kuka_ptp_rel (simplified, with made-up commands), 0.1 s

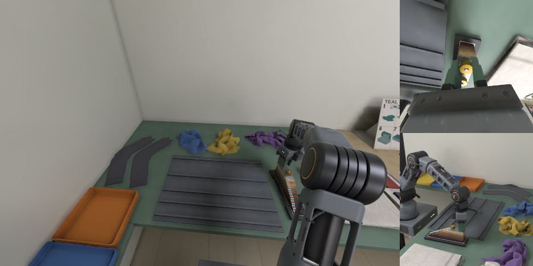R joints 19 31 84 0 65 -46, 545 -163 104, 0 0 -100, 47 -88 0, 24. Torso joints 405. Base. Camera 27 176 628, 80 9 -60, 11 -99 0

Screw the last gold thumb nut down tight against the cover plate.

PTP_REL {A1 -0.02, A2 0.00, A3 0.01, A4 -0.04, A5 -0.01, A6 11.75}
GRIP(18.2)
